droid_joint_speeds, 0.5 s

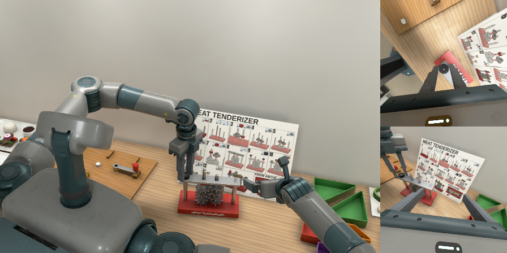R joints 97 77 -99 128 -110 32 -157, 608 -274 228, 65 53 -54, 63 -78 0, 128. L joints 96 18 -93 98 -84 87 -18, 580 11 149, 0 0 -100, 99 -14 0, 38. Torso joints 722. Base. Camera -460 -565 1169, 73 39 -57, 49 -87 2

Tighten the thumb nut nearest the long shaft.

[0.00, 0.00, 0.00, 0.00, 0.00, 0.00, 0.00, 0.00, 0.00, 0.00, 0.00, -0.01, 0.00, 0.00, -0.04, 1.00, 0.000, 0.000, 0.000, 0.000]
